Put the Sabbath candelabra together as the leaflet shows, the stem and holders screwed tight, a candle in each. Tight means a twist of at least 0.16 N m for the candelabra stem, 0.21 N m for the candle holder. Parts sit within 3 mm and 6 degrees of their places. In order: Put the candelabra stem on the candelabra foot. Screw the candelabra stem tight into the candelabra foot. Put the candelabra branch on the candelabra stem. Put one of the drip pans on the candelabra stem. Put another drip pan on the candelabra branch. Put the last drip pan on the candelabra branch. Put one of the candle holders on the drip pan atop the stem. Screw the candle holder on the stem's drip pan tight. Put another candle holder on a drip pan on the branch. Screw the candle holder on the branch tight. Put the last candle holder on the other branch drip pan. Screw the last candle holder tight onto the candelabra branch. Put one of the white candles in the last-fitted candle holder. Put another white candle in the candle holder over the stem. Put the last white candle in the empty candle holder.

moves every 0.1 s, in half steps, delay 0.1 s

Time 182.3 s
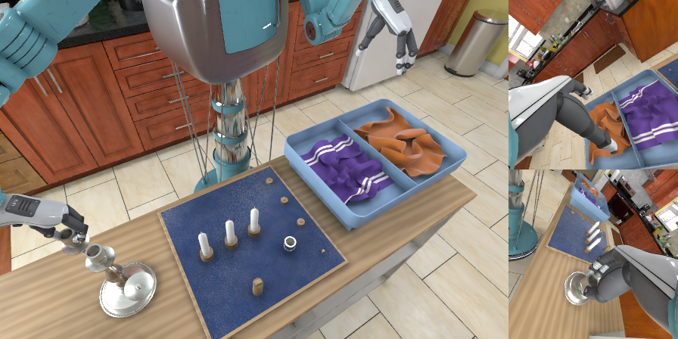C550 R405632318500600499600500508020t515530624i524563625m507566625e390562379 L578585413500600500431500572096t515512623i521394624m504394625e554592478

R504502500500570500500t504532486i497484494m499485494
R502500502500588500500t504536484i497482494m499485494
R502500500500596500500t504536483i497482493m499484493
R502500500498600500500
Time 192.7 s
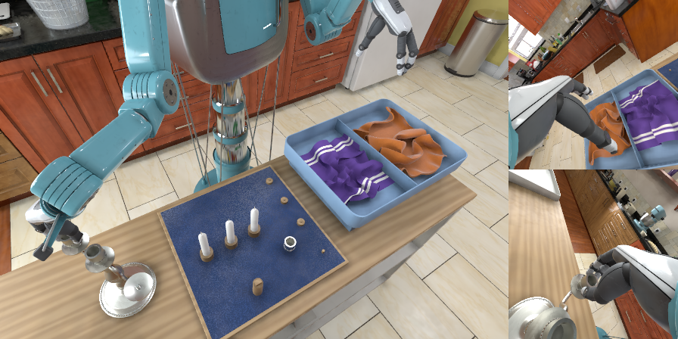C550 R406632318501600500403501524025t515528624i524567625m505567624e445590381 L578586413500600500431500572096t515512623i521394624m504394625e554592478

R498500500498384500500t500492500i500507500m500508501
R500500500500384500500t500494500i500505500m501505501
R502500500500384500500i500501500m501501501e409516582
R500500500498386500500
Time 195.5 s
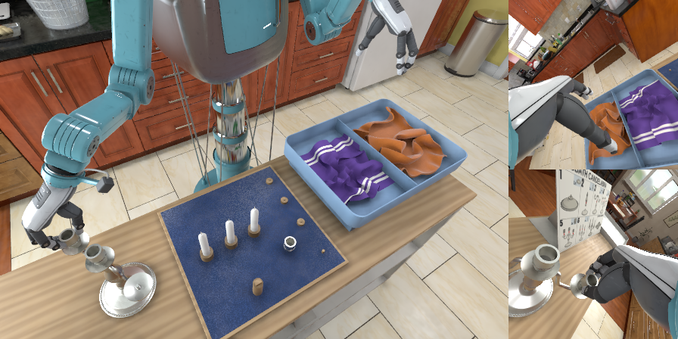C550 R406632319501600500426501433020t515530624i524565625m506564625e424600407 L578585413500600500431500572096t515512623i521394624m504394625e554591478

R502498498500616502500t504523492m500490496e574468405
R502498496500616502500t503519494i498489497m500491497
R500498496500614500500t501508498i499496499m500497499
R500498498502604500500t501500500i500501500m500501500e536430400
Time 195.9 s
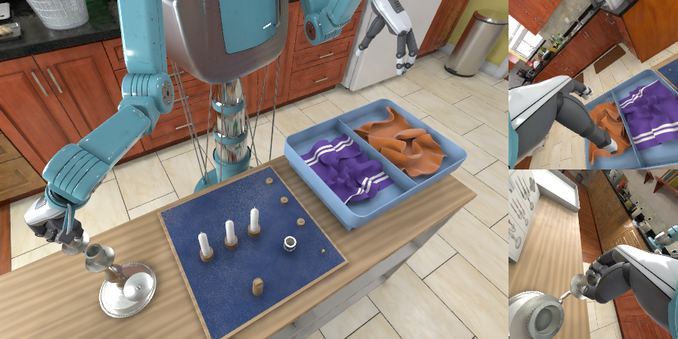C550 R406632318500600499402501520020t515529624i524565625m506564625e440594388 L578585413500600500431500572096t515512623i521394624m504394625e554591478

R502498498502532502500t501499500i500502500m500501500
R502498498500446502500t501499500i500502500m500502500
R500498500498398500500t500498500i500502500m500502500
R500500502500388500500t500494500i500505500m500505500e456558599
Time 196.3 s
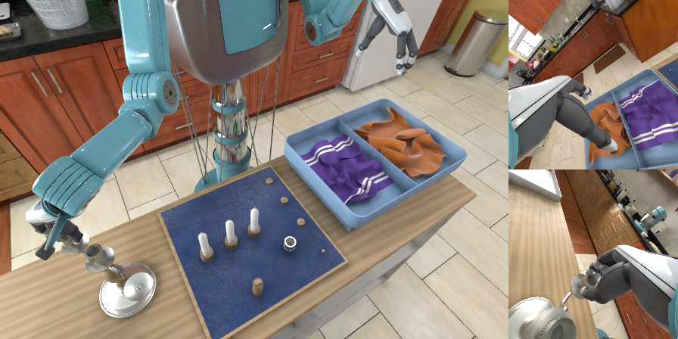C550 R406632318500600500403500523025t516527624i525567626m506567625e444590382 L578585413500600500431500572096t515512623i521394624m504394625e554592478

R500502502500386500500t500492500i500506500m500508500
R498500500500386500500t500494500i499504500m500505500
R498498500500388500500t500498500e409514580
R498500500500388500500
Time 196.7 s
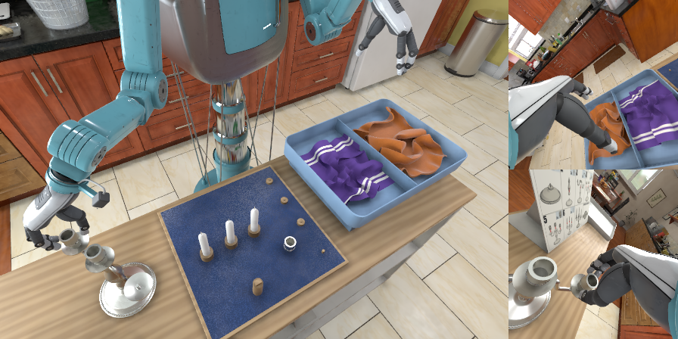C550 R406632318500600500418500443038t515520624i524573626m506573625e433600402 L578585413500600500431500572096t515512623i521394624m504394625e554592477

R500500500500386498500
R498500500500386498500
R496500498500388498500
R496500498500388496500
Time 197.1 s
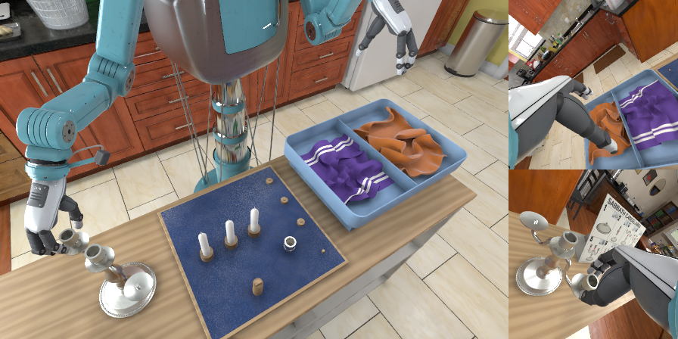C550 R406632319499600500476500403037t515521624i524573626m506573625e410597413 L578585413500600500431500572096t515512623i521394624m504394625e554592478

R498498498500388496500e408432470
R496498498500388498500t500503500i500497500m500498500
R498498496502388498500t500508500i500494500m500493500e465442424
R498498496502388498500t500505500m500490500
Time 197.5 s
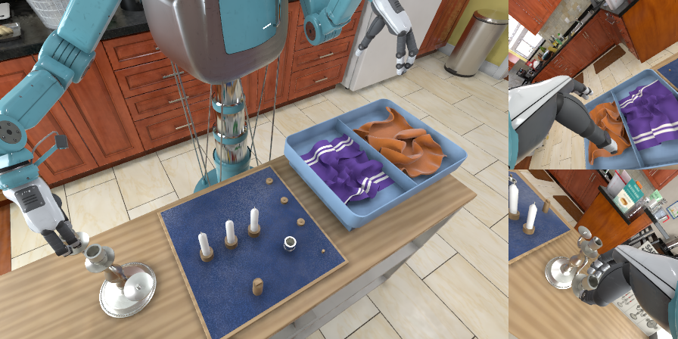C550 R406632319499600500555501417036t515521624i524572626m506573625e391584408 L578585413500600500431500572096t515512623i521394624m504394625e554592478

R500498496502386498500t500504500i500494500m500496500
R498498496500392498500t500499500i500494500m500495500
R496496496500428498500t501513497i499494498m500495498
Rt502528490i498488495m500488494
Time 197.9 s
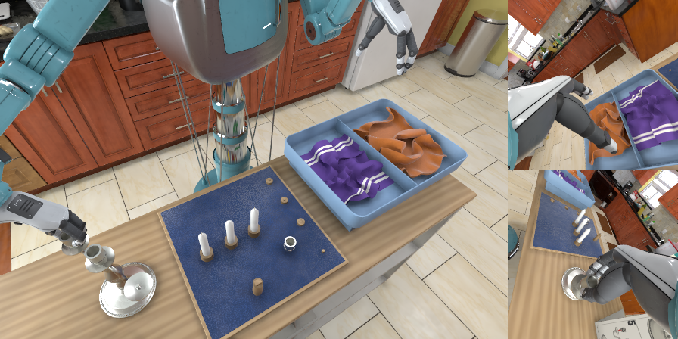C550 R406633318500600500599500483025t516525625i524565626m506566625e391572387 L578585413500600500431500572096t515512623i521394624m504394625e554592478

Rt503535486i498484494m500486493
R500496500500500500500t502527490i498486495m500489495
Rt502527490i498485495m499487495
R500496500500504500500
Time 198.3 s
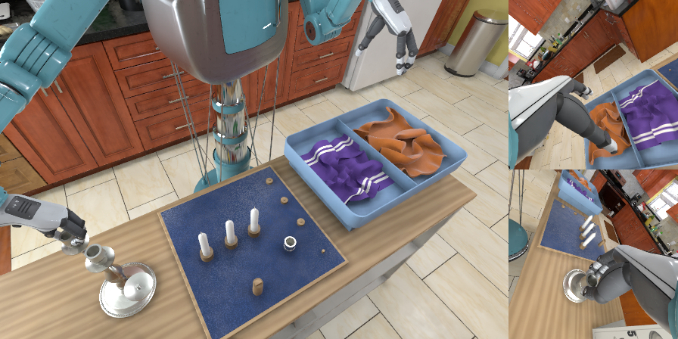C550 R405632318500600500600500495021t516529624i524565625m507564624e393570383 L578585413500600500431500572096t515512623i521394624m504394625e554592478

R502498502500542502500
R502498502500584502500t501526490i498486495m500488495
R500496502500608500500
R500496502500614498500t503530488i498485495m500487494e492550605
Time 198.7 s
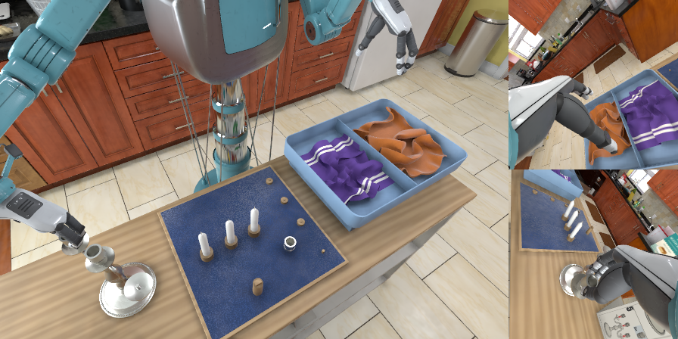C550 R405632318499600501591501457020t515528624i524564625m506564625e389574392 L578585413500600500431500572096t515512623i521394624m504394625e554592478

R500496502498616500500t504532487i498484494m499485493
R500496502498616500500t505533486m499484493e533554574
R500496502498614500500
R500496500498614500500t505531487e586568527
